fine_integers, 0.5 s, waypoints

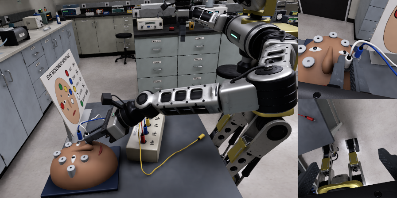R 316 -130 277, 0 0 -100, 0 -100 0, 110. L 628 403 104, 86 3 -50, 4 -100 0, 11. Base. Camera 407 880 487, 7 -88 -48, -100 -6 -5
31583,-12990,27748,-31393,16,7,11000,62801,40344,10375,-27101,-496,-15579,1148,0,0,0

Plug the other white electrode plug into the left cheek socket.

31539,-12989,27743,-31394,12,-4,11000,62662,40476,10675,-27105,-496,-15576,2348,-2,3,1
